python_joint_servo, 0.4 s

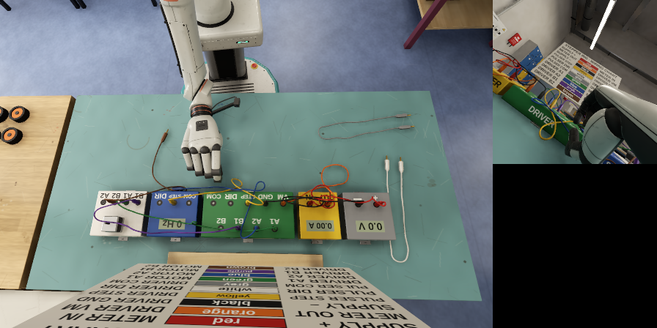R joints 6 37 128 14 -88 29, 732 0 53, 79 6 -61, 61 5 79, 2, tips 24 50 155, 26 84 157, 9 62 105, -14 57 94, -30 55 84. Torso joints 495. Base. Camera 933 100 774, -32 -2 -95, 8 100 -5
arm.servo_j([0.113, 0.643, 2.227, 0.252, -1.537, 0.503])
arm.gripper.move(0.002)
arm.move_thumb(0.024, 0.050, 0.155)
arm.move_index(0.026, 0.084, 0.157)
arm.move_middle(0.009, 0.062, 0.105)
arm.move_ring(-0.014, 0.057, 0.094)
arm.move_little(-0.030, 0.055, 0.084)
torso.move(0.495)
base.move(0.000, 0.000, 0.000)

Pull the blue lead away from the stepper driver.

arm.servo_j([0.115, 0.649, 2.221, 0.249, -1.536, 0.503])
arm.move_index(0.025, 0.084, 0.157)
